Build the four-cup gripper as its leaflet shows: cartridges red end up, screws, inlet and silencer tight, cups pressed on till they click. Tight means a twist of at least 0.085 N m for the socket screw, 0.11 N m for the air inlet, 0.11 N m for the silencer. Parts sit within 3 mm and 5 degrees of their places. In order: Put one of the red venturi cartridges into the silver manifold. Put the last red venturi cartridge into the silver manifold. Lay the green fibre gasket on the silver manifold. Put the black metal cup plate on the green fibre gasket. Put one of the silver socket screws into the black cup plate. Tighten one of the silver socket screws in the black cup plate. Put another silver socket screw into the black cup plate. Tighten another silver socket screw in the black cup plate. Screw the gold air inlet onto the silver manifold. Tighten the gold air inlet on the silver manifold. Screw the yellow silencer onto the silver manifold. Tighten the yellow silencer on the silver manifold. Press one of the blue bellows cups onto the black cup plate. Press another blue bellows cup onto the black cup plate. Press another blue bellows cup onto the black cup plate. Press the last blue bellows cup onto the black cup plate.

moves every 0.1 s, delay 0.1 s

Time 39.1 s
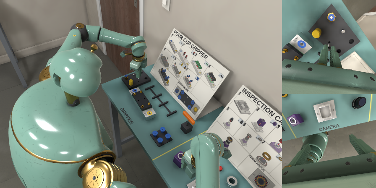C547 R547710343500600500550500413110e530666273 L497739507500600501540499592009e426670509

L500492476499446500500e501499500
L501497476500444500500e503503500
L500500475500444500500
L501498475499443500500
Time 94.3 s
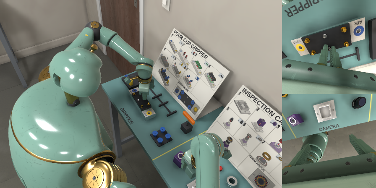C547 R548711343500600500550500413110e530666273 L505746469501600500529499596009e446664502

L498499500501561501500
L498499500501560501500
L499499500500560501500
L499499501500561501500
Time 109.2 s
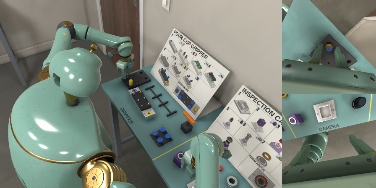C547 R547710343500600500550500413110e530666273 L480751513500600500550500587034e412670510

hold
hold
L499500500
L499499500
L499493500
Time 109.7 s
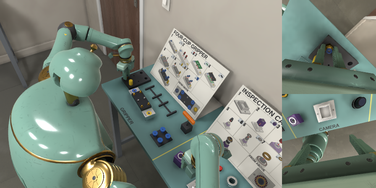C547 R547710343500600500550500413110e530666273 L480751513500600500551500586022e412670510

L500485499500497500500
L501476496500486500500
L503470492500473500500
L505476489500460500500
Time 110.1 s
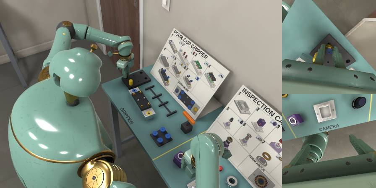C547 R547710343500600500550500413110e530666273 L480744513500600500539500592022e410668509

L506487487500449500500
L506496486499445500500
L506499485499444499500e507499500
L506500485500444499500e507499500
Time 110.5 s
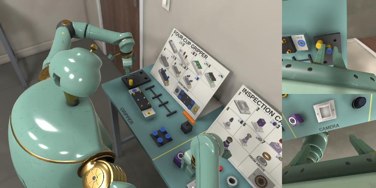C547 R547710343500600500550500413110e530666273 L482739507500600500467500594022e412668509

L505499486500444500500
L505500486499444500500
L506500486499444500500
L506500485500443500500
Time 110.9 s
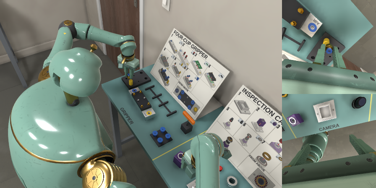C547 R547710343500600500550500413110e530666273 L485739501500600500409500540022e415670509

L506499485500443500500
L506499485500444499500
L506500486500444500500e509502500
L505500485499443500500
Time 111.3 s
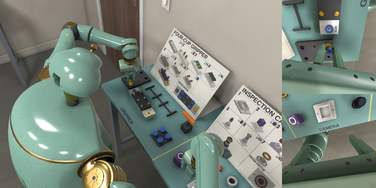C547 R547710343500600500550500413110e530666273 L487739495500600501408501461022e418671510

L506499485499443500500
L506501485499443499500
L506503487500447500500
L504507491500462500500
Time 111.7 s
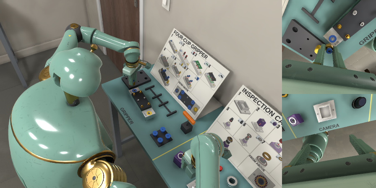C547 R547710343500600500550500413110e530666273 L490740489500600500466500406022e422675509

L502509495500478500500
L500507497500490499500
hold
hold
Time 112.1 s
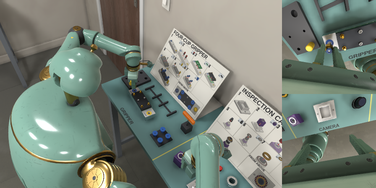C547 R547710343500600500550500413110e530666273 L491743487500600500495501400022e423677509

hold
L500505500
L499509499
L499511499
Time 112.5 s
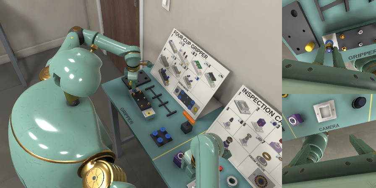C547 R547710343500600500550500413110e530666273 L491744487500600500495500400022e423678509

L499510500
L500507500
hold
hold
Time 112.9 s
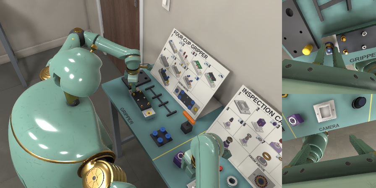C547 R547710343500600500550500413110e530666273 L491747487500600500495500400022e423679509

L500501500500524500500
L500501500500548500500
L500501500500560500500
L500501500501561500500
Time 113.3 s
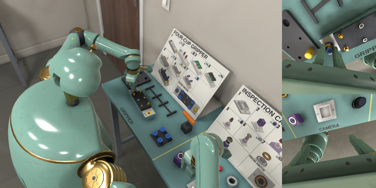C547 R547710343500600500550500413110e530666273 L491747487501600500453500412022e423678509

L500501500501561500500
L500501500501561501500
L500501500501562500500
L499501500500562500500
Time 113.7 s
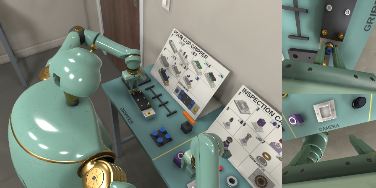C547 R547710343500600500550500413110e530666273 L491747487500600500402500480022e424675509

L499501499500561500500e503490499
L499500499501561500500
L499500499501561501500
L499500499501561501500
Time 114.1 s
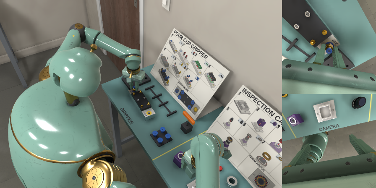C547 R547710343500600500550500413110e530666273 L491748487501600500422500563022e425671509

L498500500500561501500
L498500500500561501500
L498500500501561501500e503491499
L498500500501561500500
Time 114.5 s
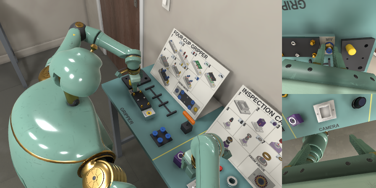C547 R548711343500600500550500413110e530666273 L491748487500600500500500600022e426669509

L498500500501561500500
L498500501501560501500
L498500501501560501500e505492498
L499500501501560500500
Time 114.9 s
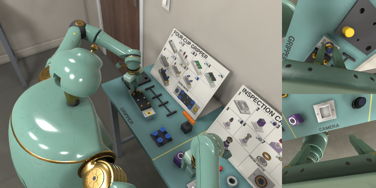C547 R547710343500600500550500413110e530666273 L491748486500600500577500564022e427666508

L499500501501561500500
L499500501501561500500
L499500502501560500500e500500500
L499500502501561500500
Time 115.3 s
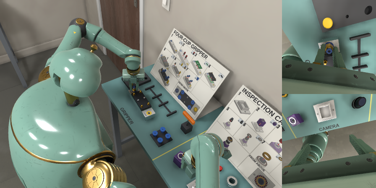C547 R547710343500600500550500413110e530667273 L491748486500600499598500481022e427664508

L499500502501561500500e500501500
L499500502501561500500
L499500502501561500500
L500500501502556500500
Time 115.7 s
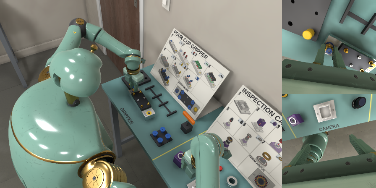C547 R547710343500600500550500413110e530666273 L491748487500600499548499412022e427664508

L500500501501536500500e504493498
L500500501501514500500
hold
hold
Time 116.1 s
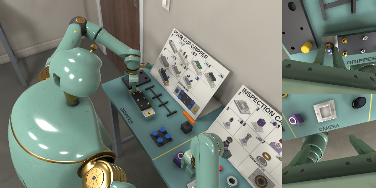C547 R547710343500600500550500413110e530666273 L491748487500600500507500400022e428662507

L500500501501500500510
L500500501501500500505
L500499500
L500494499e502491498
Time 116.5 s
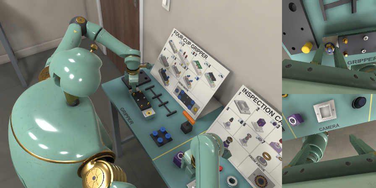C547 R547710343500600500550500413110e530666273 L491748487500600501507501400027e428662507

L500489499500496500500e501485497
L500490499500476500500e496497500
L500495499499454499500
L499499500499442500500e494515504
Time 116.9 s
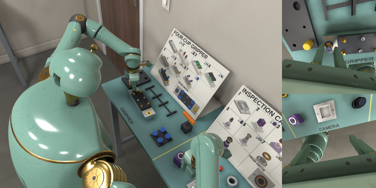C547 R547710343500600500550500413110e530666273 L491745487500600501529501404027e428660507

L500499500500440500500
L499499500500440500500
L499499500500440499500
L499500500500440499500
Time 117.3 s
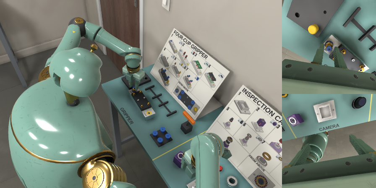C547 R547710343500600500550500413110e530666273 L491744487500600500592500461027e426665508

L500500500499440499500
L500500500499441500500
L500500500500441500500
L500500500500440500500
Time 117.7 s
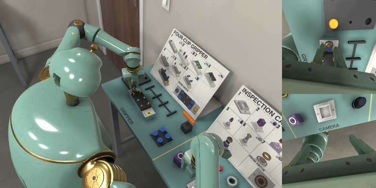C547 R547710343500600500550500413110e530666273 L491744487500600500584500554027e425668509

L499500499500440499500
L499499500500440499500e497505501
L500499500500440500500
L500499500500439500500
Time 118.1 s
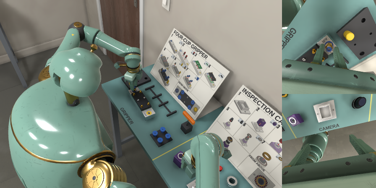C547 R547710343500600500550500413110e530666273 L491744487500600500523500597027e424671509

L500500499500440500500
L500500500500440499500
L500500500500440499500e499505500
L499500500500440500500
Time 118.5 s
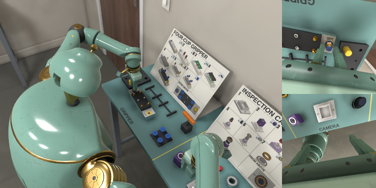C547 R547710343500600500550500413110e530666273 L491744487500600500440500580027e424674509

L499499499500440500500
L499500500500440500500
L500500500500440499500
L500500500500440499500
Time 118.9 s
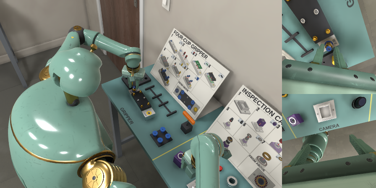C547 R547710343500600500550500413110e530666273 L491744487500600501400500505027e423678509

L500500499499444500500e500505500
L500505500500464500500
L500510500500486500500
L499508500
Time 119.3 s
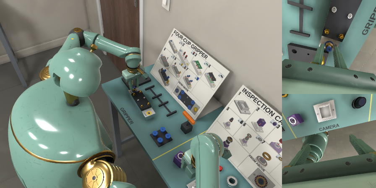C547 R547710343500600500550500413110e530666273 L491746487500600501417500444027e423680509

L499503500500501500473
hold
L500499499500500500500
hold
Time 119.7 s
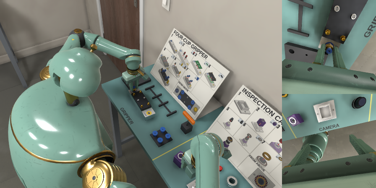C547 R547710343500600500550500413110e530666273 L491748487500600500417500444022e423680509

L500499499500504500500
L500499499500524500500
L500499499500546500500
L500499499500558500500
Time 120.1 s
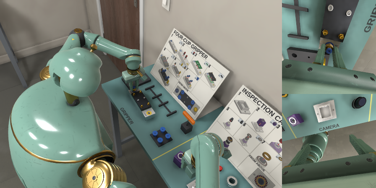C547 R547710343500600500550500413110e530666273 L491748487500600500404500474022e423679509

L499499499500561500500
L499499499500560500500e502490500
L499499499500560500500
L499499499501561500500
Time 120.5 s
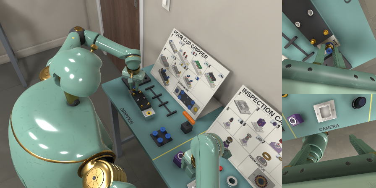C547 R548711343500600500550500413110e530666273 L491748487500600500418500557022e424676509

L499499499501561500500
L499499499500560501500
L499499500501560501500
L499499500501560500500e503490499
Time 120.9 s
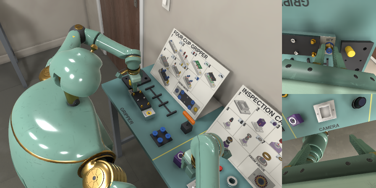C547 R548710343500600500550500413110e530666273 L491748487500600500491500600022e425673509

L499499500501560500500
L498499500501560501500
L499499501501559501500
L499499501501560500500
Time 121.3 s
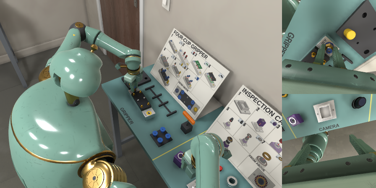C547 R548711343500600500550500413110e530666273 L491748486500600500570500571022e426670509

L499499501500560500500
L499499501501560500500e504490498
L499499501501560500500
L499499501501560501500
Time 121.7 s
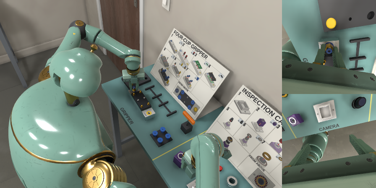C547 R547710343500600500550500413110e530666273 L491748486500600500600500492022e426667508

L500499501501559500500
L500499501501559500500
L500499501501560500500
L500499501501560500500
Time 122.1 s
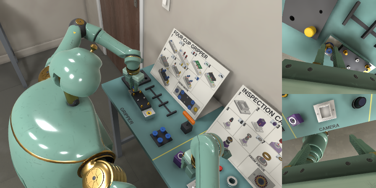C547 R547710343500600500550500413110e530666273 L491748486500600500559500419022e427664508

L500499501501556500500
L500499501501536500500
L500499500501514500500
hold
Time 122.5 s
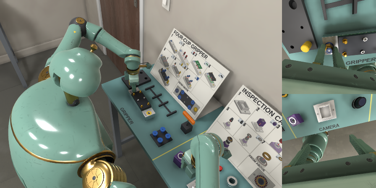C547 R547710343500600500550500413110e530666273 L490748487500600500509500400022e428663507

hold
L500499500501500500510
L500499500501500500505
hold
